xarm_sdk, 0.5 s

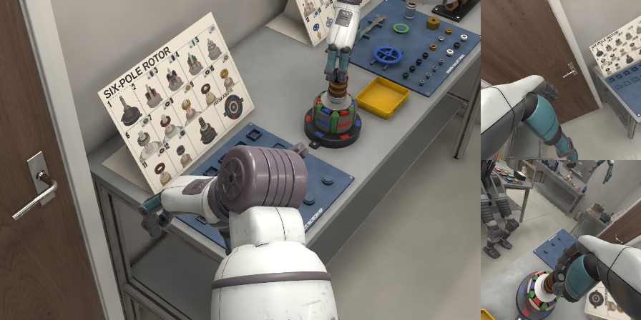R 684 -433 196, -1 -1 -100, -9 100 -1, 28, tips 22 34 153, 34 81 154, 9 83 154. L 584 357 437, 0 0 -100, -100 0 0, 119, tips 21 14 152, 30 -130 154, 6 -130 154. Camera 219 851 1242, 36 -60 -72, -86 -51 0
right.set_servo_cartesian([683.9, -433.0, 196.5, -179.2, -0.8, -174.8])
right.set_gripper_position(198)
right.move_thumb(21.8, 34.0, 152.7)
right.move_index(34.3, 81.3, 154.2)
right.move_middle(8.7, 83.0, 154.3)
left.set_servo_cartesian([584.3, 356.6, 437.3, -180.0, -0.1, -90.0])
left.set_gripper_position(850)
left.move_thumb(21.4, 13.5, 151.9)
left.move_index(29.9, -129.6, 153.6)
left.move_middle(5.8, -130.2, 154.5)

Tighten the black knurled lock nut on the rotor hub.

right.set_servo_cartesian([683.7, -433.8, 195.7, -180.0, -0.1, -226.9])
right.set_gripper_position(90)
right.move_thumb(24.6, 61.7, 143.7)
right.move_index(32.1, 67.3, 150.3)
right.move_middle(8.0, 67.1, 148.5)
left.set_servo_cartesian([585.3, 356.4, 436.7, -180.0, 0.0, -90.0])
left.move_middle(5.8, -130.1, 154.5)
